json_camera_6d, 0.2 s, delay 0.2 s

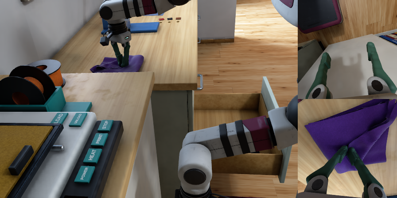R -96 -137 1106, 11 85 51, -70 -30 65, 2. L 113 312 706, 9 84 53, -14 54 -83, 100. Camera 1239, -9 -84 -53
{"right": {"position": [-0.096, -0.137, 1.106], "rotation": [-0.704, 0.426, -0.567, -0.701, -0.296, 0.648], "gripper": 0.002}, "left": {"position": [0.113, 0.312, 0.706], "rotation": [0.986, -0.005, -0.167, -0.138, 0.536, -0.833], "gripper": 0.100}}

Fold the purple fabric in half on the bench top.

{"right": {"position": [-0.108, -0.159, 1.105], "rotation": [-0.705, 0.416, -0.575, -0.707, -0.347, 0.616], "gripper": 0.000}, "left": {"position": [0.113, 0.312, 0.706], "rotation": [0.986, -0.005, -0.167, -0.138, 0.536, -0.833], "gripper": 0.100}}
